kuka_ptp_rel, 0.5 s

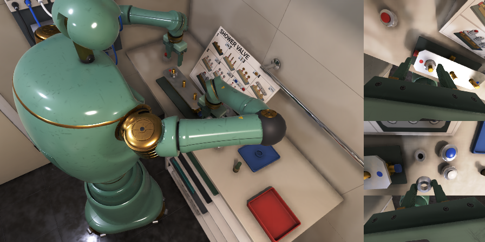R joints 111 46 -125 120 -116 75 -128, 407 -213 901, 0 0 -100, 0 -100 0, 39. L joints 83 27 -78 88 116 -116 99, 521 123 942, 0 0 -100, 0 -100 0, 64. Torso joints 322. Base. Camera -110 -510 1762, 42 36 -84, 71 -70 6

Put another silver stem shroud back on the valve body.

R: PTP_REL {A1 3.84, A2 -6.40, A3 5.42, A4 -2.17, A5 6.27, A6 5.26, A7 0.07}
R: GRIP(0.1)
L: PTP_REL {A1 -2.07, A2 0.17, A3 5.42, A4 -17.01, A5 -4.62, A6 1.11, A7 -18.75}
